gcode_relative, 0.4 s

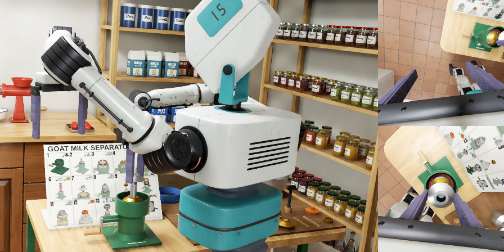R 464 2 1020, 0 0 -100, 44 -90 0, 67. L 426 310 1208, 0 0 -100, 0 -100 0, 128. Base. Camera -799 1010 1530, 70 -69 -20, -69 -72 8

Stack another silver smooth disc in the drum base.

T1 G91 G1 X1.9 Y0.2 Z-25.9 A0.0 B0.0 C0.0 S61.1
